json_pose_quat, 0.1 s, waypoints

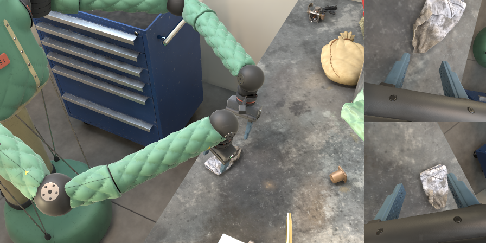R 888 63 109, -18 7 -98, -91 37 19, 70. L 893 235 64, -3 -38 -93, -100 1 2, 50. Camera 1302 -731 1310, -37 56 -75, 87 48 -7
{"right": {"position": [0.888, 0.063, 0.109], "rotation": [0.057, 0.557, -0.825, -0.079], "gripper": 0.070}, "left": {"position": [0.893, 0.235, 0.064], "rotation": [0.145, 0.693, -0.695, 0.126], "gripper": 0.050}}

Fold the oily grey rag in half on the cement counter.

{"right": {"rotation": [0.056, 0.557, -0.825, -0.079]}, "left": {"position": [0.896, 0.223, 0.047], "rotation": [0.060, 0.703, -0.695, 0.135], "gripper": 0.047}}
